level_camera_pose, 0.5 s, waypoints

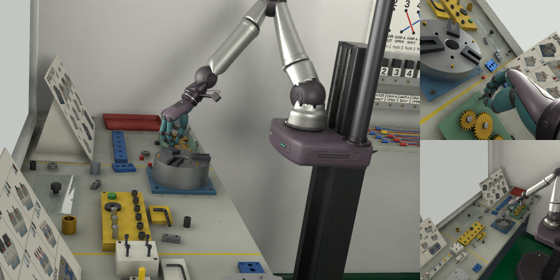R -58 554 1723, -2 100 0, -80 -1 -60, 10, tips 14 33 124, 24 57 125, 6 60 125, -10 43 56, -22 42 51. Base. Camera 631, 3 30 95, 99 -11 0
R485638681498600500420499440010t500500500i500500500m500500500r500500500l500500500 B500500500

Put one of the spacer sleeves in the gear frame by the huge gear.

R486644681498600500420499440000t500510497i499497499m500494497
